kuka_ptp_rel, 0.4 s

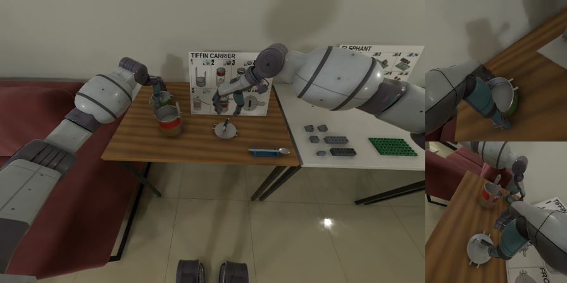R joints 107 44 -79 106 88 -57 -13, 702 -37 134, 0 0 -100, 32 95 0, 51, tips 21 23 153, 30 94 154, 6 94 154. L joints 80 40 -41 79 42 -66 24, 921 345 30, 0 0 -100, -100 0 0, 110, tips 21 11 153, 30 -124 155, 6 -116 154. Torso joints 380. Base. Head 3 54. Camera 226 4 560, 59 3 -81, 5 -100 0

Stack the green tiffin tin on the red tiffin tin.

R: PTP_REL {A1 0.01, A2 0.03, A3 0.01, A4 0.06, A5 -0.02, A6 0.00, A7 0.04}
R: GRIP(51.1)
L: PTP_REL {A1 0.97, A2 0.33, A3 0.42, A4 0.84, A5 0.54, A6 -1.64, A7 -0.08}
L: GRIP(95.2)
L: SET_thumb({thumb_x -0.2, thumb_y -4.1, thumb_z 0.9})
L: SET_index({index_x -0.7, index_y 1.6, index_z -0.2})
L: SET_middle({middle_x 0.0, middle_y 1.2, middle_z 0.1})
